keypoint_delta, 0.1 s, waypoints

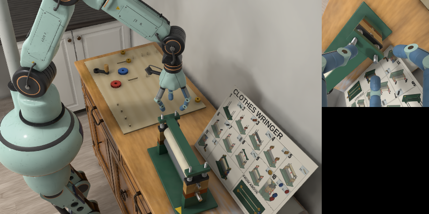R 44 817 926, 0 100 -3, 83 1 56, 60, tips 0 -38 147, 33 19 146, -33 19 147. Base. Camera 1061, 0 67 74, 100 -1 0

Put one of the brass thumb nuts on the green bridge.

R489506532506501501495500502t500503499i497498499m503498500 B500500500
